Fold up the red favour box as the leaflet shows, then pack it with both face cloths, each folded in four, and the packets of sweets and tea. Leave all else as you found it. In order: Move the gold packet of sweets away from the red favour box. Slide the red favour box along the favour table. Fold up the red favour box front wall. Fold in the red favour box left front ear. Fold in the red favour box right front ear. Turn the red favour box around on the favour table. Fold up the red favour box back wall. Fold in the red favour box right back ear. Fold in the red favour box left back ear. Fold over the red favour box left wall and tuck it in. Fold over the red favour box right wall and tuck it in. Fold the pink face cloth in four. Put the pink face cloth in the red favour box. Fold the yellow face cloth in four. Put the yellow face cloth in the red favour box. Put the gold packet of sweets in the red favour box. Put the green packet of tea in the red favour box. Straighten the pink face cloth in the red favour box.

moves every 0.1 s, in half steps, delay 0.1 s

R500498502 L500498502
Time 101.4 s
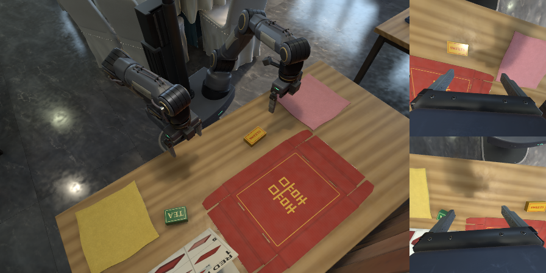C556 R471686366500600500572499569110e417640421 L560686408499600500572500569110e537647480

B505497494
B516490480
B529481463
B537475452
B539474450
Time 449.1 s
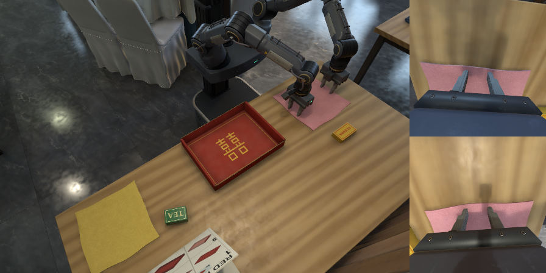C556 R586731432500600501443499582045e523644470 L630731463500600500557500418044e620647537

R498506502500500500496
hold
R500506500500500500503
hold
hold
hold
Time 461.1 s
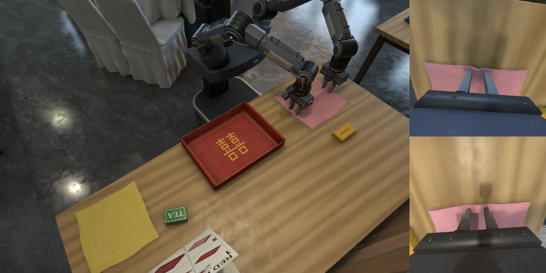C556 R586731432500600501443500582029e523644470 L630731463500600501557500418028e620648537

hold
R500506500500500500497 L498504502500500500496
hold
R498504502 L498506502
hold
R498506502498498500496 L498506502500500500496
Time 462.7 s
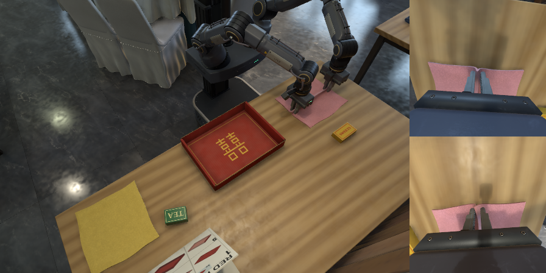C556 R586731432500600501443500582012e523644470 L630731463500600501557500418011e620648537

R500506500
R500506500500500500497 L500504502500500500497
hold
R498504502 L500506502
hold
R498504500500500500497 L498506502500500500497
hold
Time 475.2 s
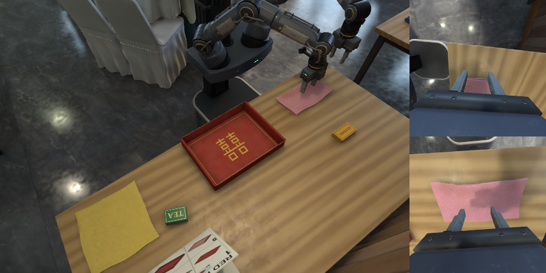C556 R603718454501600499581500558059e536637491 L640707488500600501557500418047e615629560

L498498500500500500500
hold
hold
hold
R500514502500502500500
R502530504
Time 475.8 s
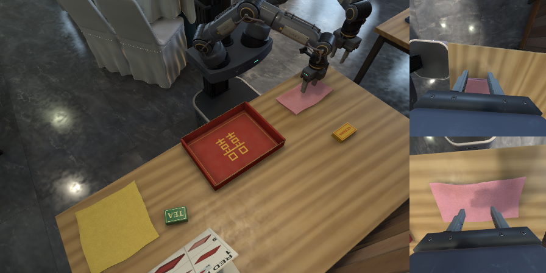C556 R603718455501600500582500558059e536638490 L640707488500600501557501418044e615629559

R500536504
R498532502
R496528502
R496526500
hold
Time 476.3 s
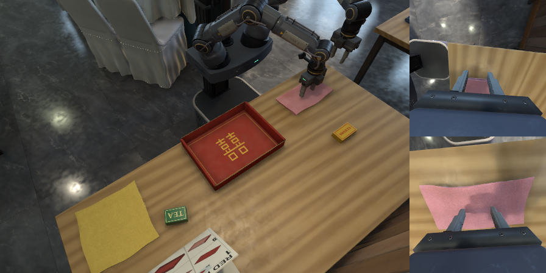C556 R604726455500600500582500557059e538640490 L640707487500600501557501418044e615629559

R498506500
hold
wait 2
R498500500
R498504500
R498508500
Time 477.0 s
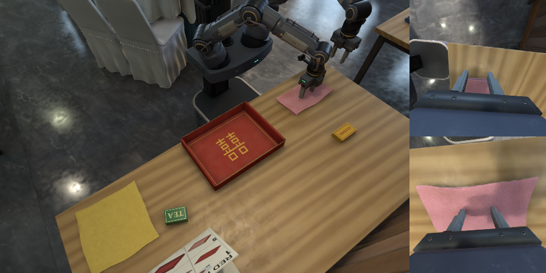C556 R604728455500600500582500557059e539641489 L640707488500600501557501418044e615629559

R496508500
R498508502
R498508502
R498508500
R498508500
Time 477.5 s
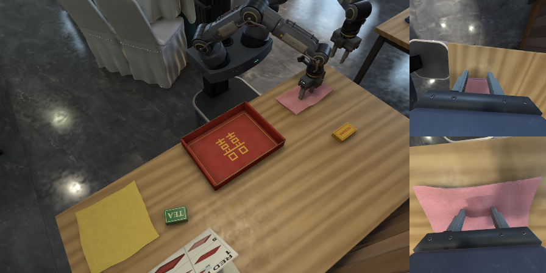C556 R604730455501600500582500557059e539641489 L640707488500600501557501418044e615629559

hold
hold
hold
R498506502500500500496
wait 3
R498508500500500500496
hold
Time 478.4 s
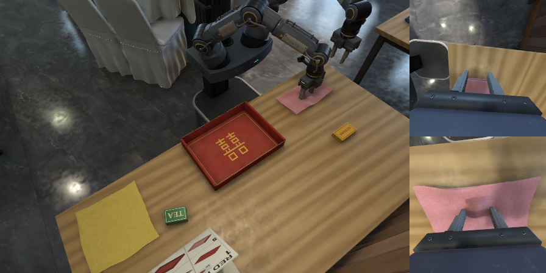C556 R604730455501600500582499557055e539641489 L640707488500600501557501418044e615629559

R498506500500500500497
hold
hold
hold
R496508500500500500496
hold
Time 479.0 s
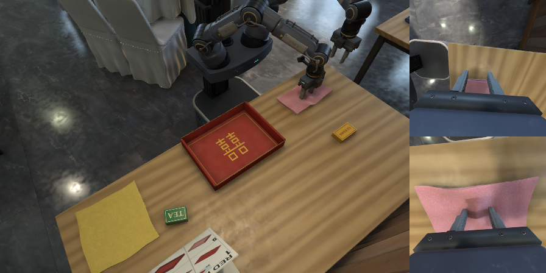C556 R604730455501600500582499557049e539641489 L640707488500600501557501418044e615629559

R498506500500500500497
hold
R498506500500500500496
hold
R498508500
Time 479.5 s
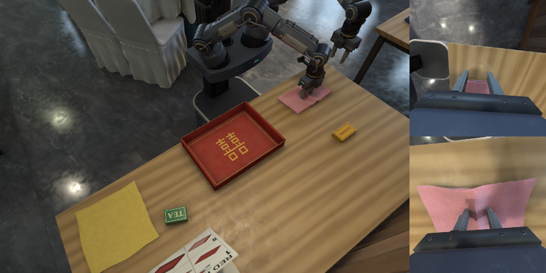C556 R604730455501600500582499557040e539641489 L640707488500600501557501418044e615629559

hold
R498506500500500502496
hold
R496508500500500500497
hold
R496506500500500500496
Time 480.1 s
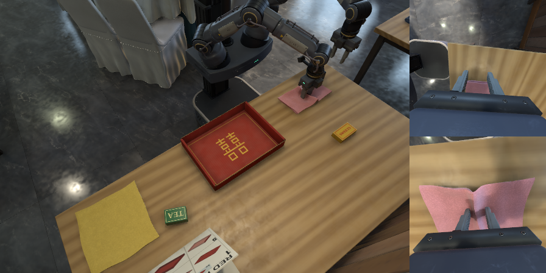C556 R604730455501600500582499557034e540641489 L640707488500600501557501418044e615629559

hold
R498508500
hold
R498506500500500500496
hold
R498508500500500500497
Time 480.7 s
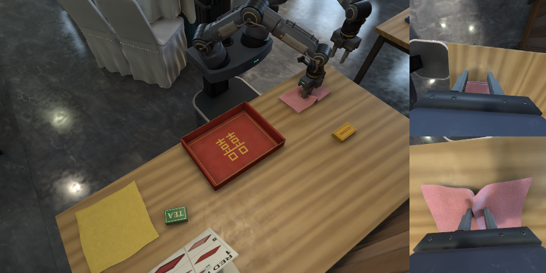C556 R604730455501600500582499557027e539641489 L640707488500600501557501418044e615629559

hold
hold
hold
R498506500500500500496
hold
R498508500500500500497
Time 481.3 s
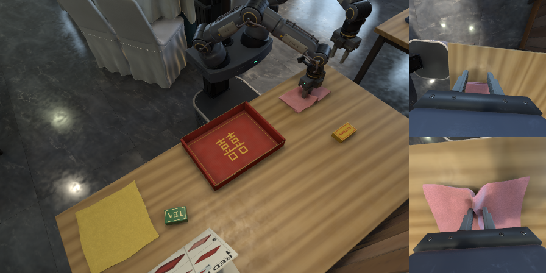C556 R604730455501600500582499557021e539641489 L640707488500600501557501418044e615629559

hold
R498506500500498500496
hold
R498508500500500502497
hold
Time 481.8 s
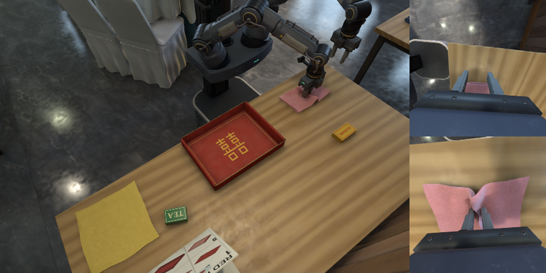C556 R604730455501600500582499557016e539642489 L640707488500600501557501418044e615629559

R498508502500500500496
hold
R498506500500500500497
hold
R498508502500500500497
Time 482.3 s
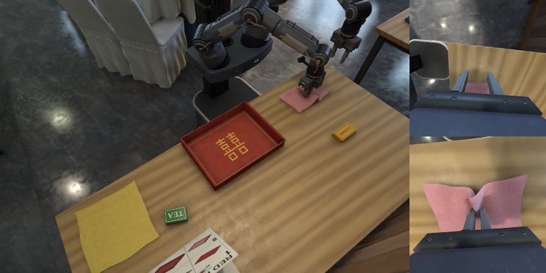C556 R604730454501600500582499557010e540642489 L640707488500600501557501418044e615629559

hold
hold
R498508500
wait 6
R498504502 L498494500
R498494502e504492500 L498484500e498486496
R498478500e504476500 L498470500e498470496
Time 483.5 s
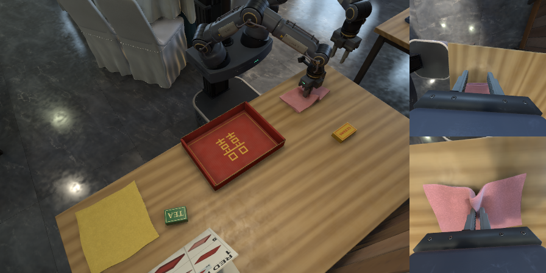C556 R604730454501600500582499557008e540642489 L640706487500600501557501418044e615629559

R496460500500498500497e502460498 L498456502e500458496
R496444502e500454500 L498446502e500454498
R498440502e498452500 L498442502e500454498
R500448502e500456500 L498448500e500456498
R498454500e502458498 L498454500e502458496
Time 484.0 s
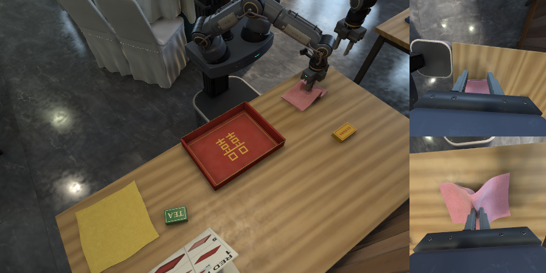C556 R604718455501600500582499557006e539632489 L641694488500600501557500418044e615619559

R498458500e502460498 L498458500e502460496
R498454500e502458498 L498456502e502458496
R498454500e502458498 L498456502e502458498
R498452500e502456500 L496452500e502456498
R498454500e502458500 L496454500e502458496
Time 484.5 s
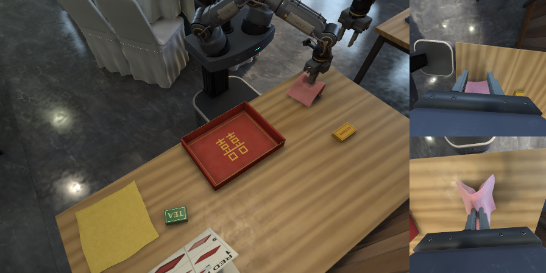C556 R604707454501600500582499557006e539621489 L641683488500600501557501418044e615608559

R498460502e502460498 L498460500e502460496
R498470502e504464496 L498470502e503462494
R496484500e504480498 L498484502e504476496
Re504494498
hold
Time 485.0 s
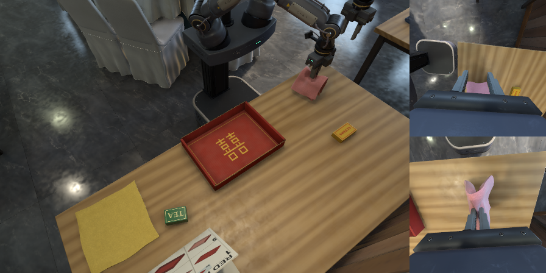C556 R604700454501600500582499557006e540611489 L640676488500600501557501418044e615597559

hold
R498496502
hold
L498496500
R498498500
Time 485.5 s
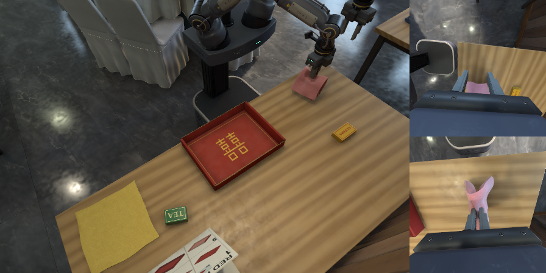C556 R604700454501600500582499557006e540611489 L641676488500600501557501418044e615597559

hold
hold
hold
hold
hold
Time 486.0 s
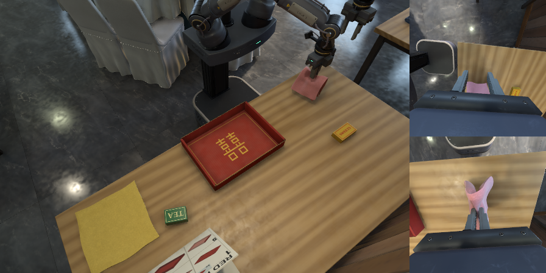C556 R604700454501600500582499557006e540611489 L641676487500600501557501418044e615597559

hold
hold
hold
hold
hold
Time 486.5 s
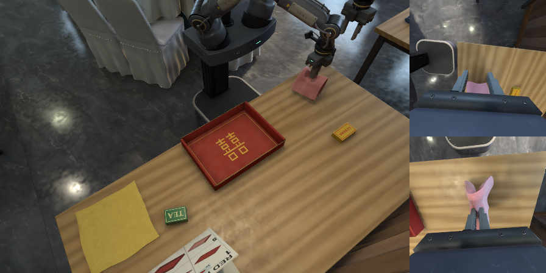C556 R604700454501600500582499557006e540611489 L641676487500600501557501418044e615597559

hold
hold
hold
hold
hold
hold
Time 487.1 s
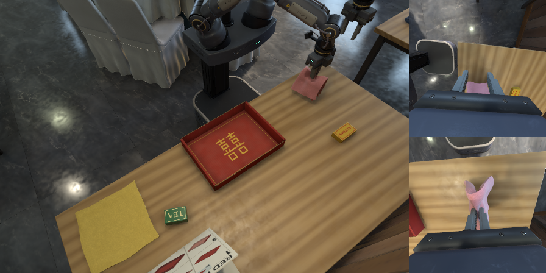C556 R604700454501600500582499557006e540611489 L641676487500600501557501418044e615597559

hold
R490486497
R481474492
R473460488
R467456485
R458462480
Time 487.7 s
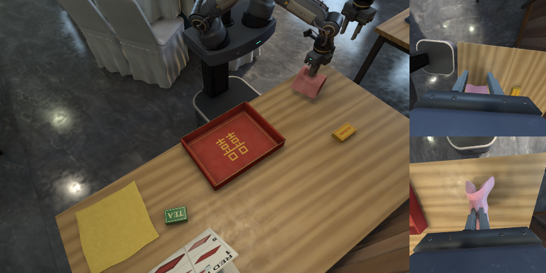C556 R601696453501600500582499558006e537608488 L641676487500600501557501418044e615597559

R449472474502502496500
R441480467503502494500
R436486464505502493500
R432490462505502493500
R428488462505502491500
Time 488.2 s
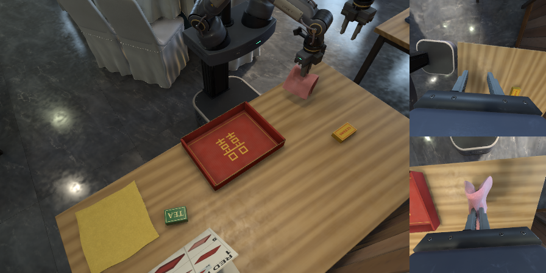C556 R588689446504600502582495557006e526601485 L641676487500600501557501418044e615597559

R425488465505502491500
R427488466505502491500
R430488464507502491500
R434490462507500491500
R438494463507500489500
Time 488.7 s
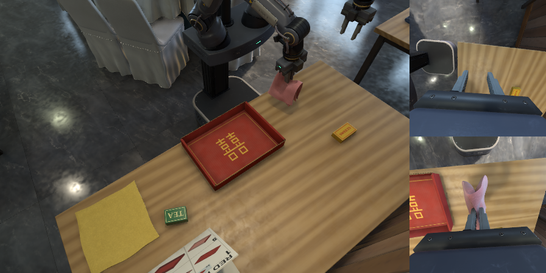C556 R570686436512599507583486555006e510597481 L641676487500600501557501418044e615597559

R441500467507500489500
R443502469509500489500
R445504469509500489500
R445504467507500487500
R443502467507500487500
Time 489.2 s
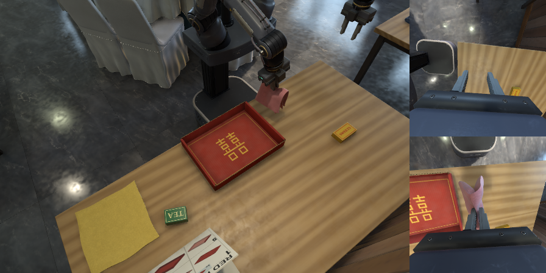C556 R556687427521597514581475553006e499597476 L640676487500600501557501418044e615597559

R443502469507500487500
R441504469509500487506
R443506469509500487500
R447506469507500489500
R458510476505500491500
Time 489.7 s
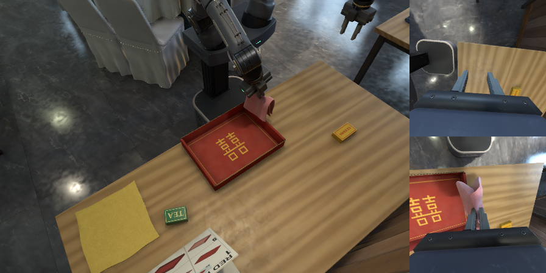C556 R541688419531593520577463551006e490600470 L640676487500600501557501418044e615597559

R468512483505500491500
R479512488
R487510491502500496500
hold
hold
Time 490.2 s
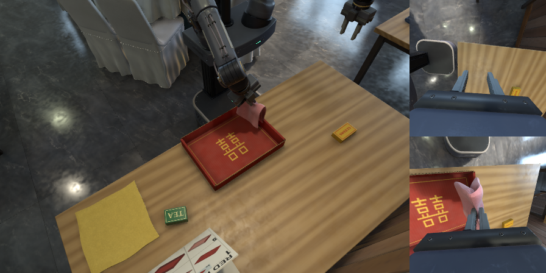C556 R533691414537590524575456550006e486604466 L640676487500600501557501418044e615597559

hold
hold
R498498502
hold
hold
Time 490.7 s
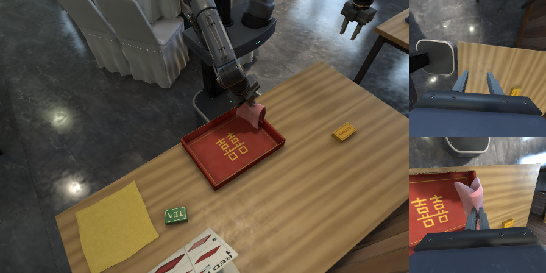C556 R533691414537590524575456550006e486604466 L640676487500600501557501418044e615597559

hold
hold
hold
hold
hold
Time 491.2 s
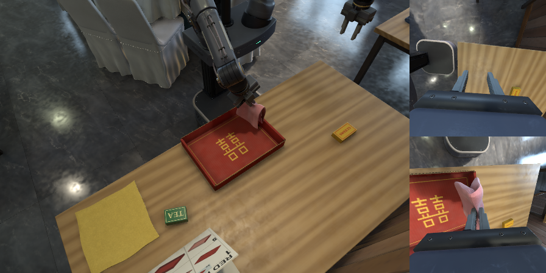C556 R533691414537590524575456550006e486604466 L640676487500600501557501418044e615597559

hold
hold
hold
hold
hold
hold
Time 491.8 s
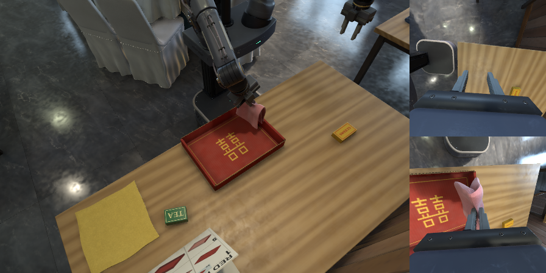C556 R533691414537590524575456550006e486604466 L640676487500600501557501418044e615597559

hold
R500498504
R507494507
R513488513
R522484518
R528482524
R535484527
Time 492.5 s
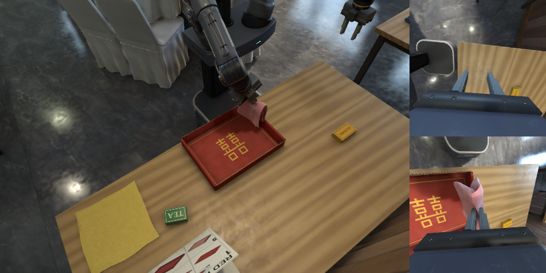C556 R535690415537590524575456550006e486603467 L640676487500600501557501418044e615597559

R537488529502500500500
R539494531
R541500530
R539504531
R539508527
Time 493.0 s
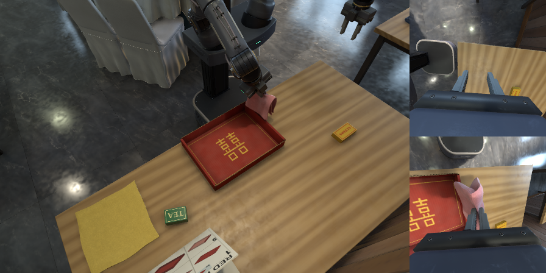C556 R545688422537590525575456549006e489601470 L640676487500600501557501418044e615597559

R530516523
R526524518
R519530514
R513530511
R500530504
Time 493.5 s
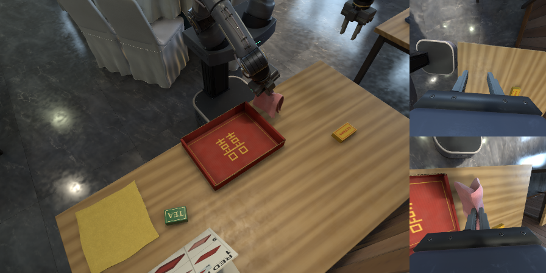C556 R553693427537590525575456550006e493601470 L640676487500600501557501418044e615597559

R488526495
R477524490
R473518486500500498500
R469512485
R466508483502500498500
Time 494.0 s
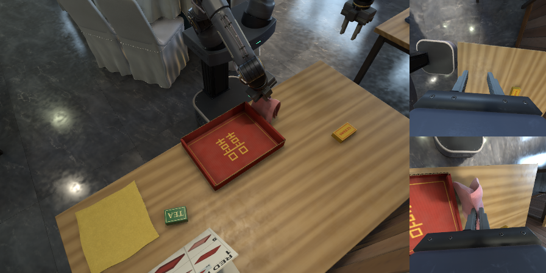C556 R550700426537589525574455549006e492604467 L640676487500600501557501418044e615597559

R464508479502500498500
R466508477502500498500
R466508477502500496500
R466510479
R466516479502500496500
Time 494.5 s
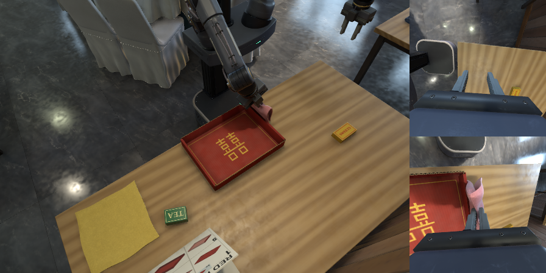C556 R542702420539588526573453549006e489607464 L640676487500600501557501418044e615597559

R468518481502500496500
R468520481502500496500
R470520483502500496500
R472524484504500496500
R474522484504500496500
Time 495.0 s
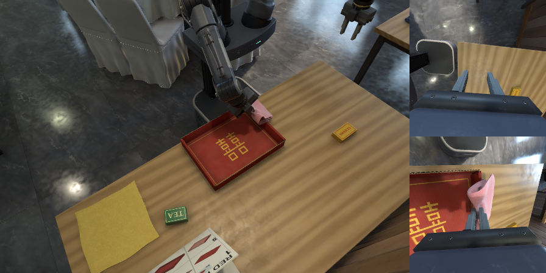C556 R534707415542586527572450548006e485612459 L640676487500600501557501418044e615597559

R476520484504500496500
R476520484502500496500
R477520486502500496500
R477516488502500496500
R475516488503500494500
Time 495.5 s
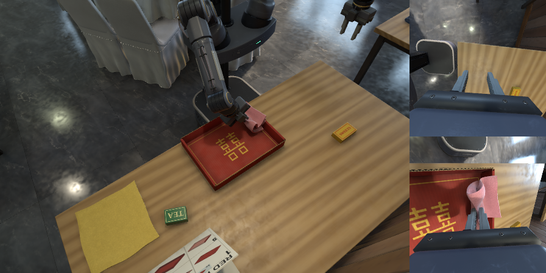C556 R527713410546584530570446547006e482619455 L640676487500600501557501418044e615597559

R477518490503500494500
R479520490503500494500
R483518491504500496500
R483518491504500496500
R483518491502500496500
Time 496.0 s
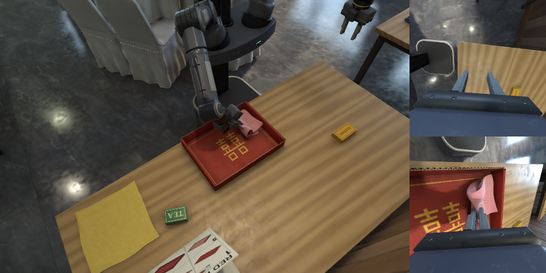C556 R522718407549581532567441545006e479626451 L640676487500600501557501418044e615597559

R485518493502500496500
R489518493
R489518493
R490518495
R491516495500500498500
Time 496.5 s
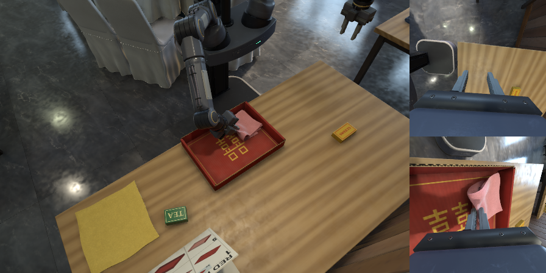C556 R518723405551579534565439544006e477632449 L640676487500600501557501418044e615597559

R494512497
R496506500
hold
hold
hold
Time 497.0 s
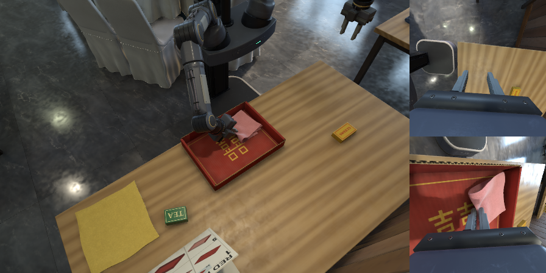C556 R517726404552578534565438544006e476635448 L640676487500600501557501418044e615597559

R502496502500500502514
R504494504500500500510
R506492503500500500500
R505494506500500500518
R507494505
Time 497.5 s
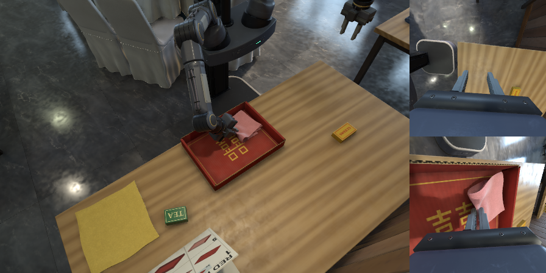C556 R518725404552578534565438544012e477634448 L640676487500600501557501418044e615597559

R505492506500500500509
R498486500
R492480497
R487478493
R487480493500500500503
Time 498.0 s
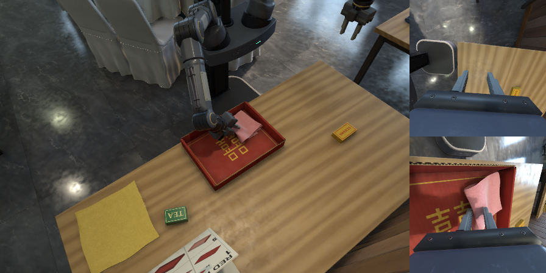C556 R517722404552578534565438544025e477633448 L640676487500600501557501418044e615597559

R486480495
R488480495
R490482497494494501500
R494484499488486503500
R496484500482478504500
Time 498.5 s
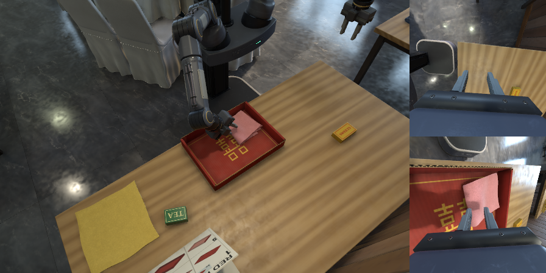C556 R514718402551579534564439547028e476631449 L640676487500600501557501418044e615597559

R498484500480474506504
R498484500478472506500
R498484498478472506505
R496484498478472504500
R496482498478470504506
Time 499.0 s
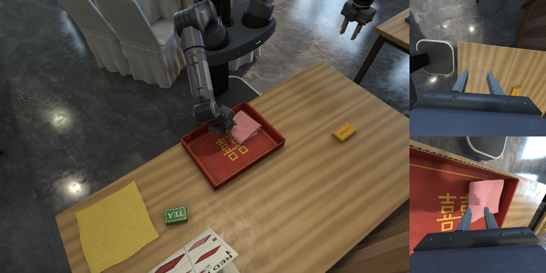C556 R514715401540587529553452570033e478626452 L640676487500600501557501418044e615597559

R496482500478470506500
R496482500476472506500
R498484500478472506500
R498482502480470506500
R502484504484468505500
